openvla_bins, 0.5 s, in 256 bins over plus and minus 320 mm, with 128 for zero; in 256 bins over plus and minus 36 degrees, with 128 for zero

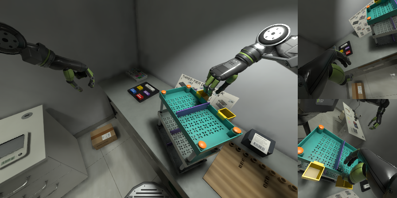R 280 -31 429, -3 71 71, -98 10 -15, 27, tips 15 26 124, 24 67 126, 6 67 126, -10 41 66, -21 39 59. L -270 -53 423, 0 73 68, -64 52 -56, 26, tips 15 -26 124, 24 -67 125, 6 -67 125, -10 -41 66, -21 -39 59. Base. Head 0 43. Camera 687, 0 -73 -68

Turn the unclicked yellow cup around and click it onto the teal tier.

146 151 95 126 170 166 70 128 128 128 128 128 128 128 128 128 128 128 128 128 128 128 128 128 128 128 128 128 71 128 128 128 128 128 128 128 128 128 128 128 128 128 128 128 128 128 128 128 128
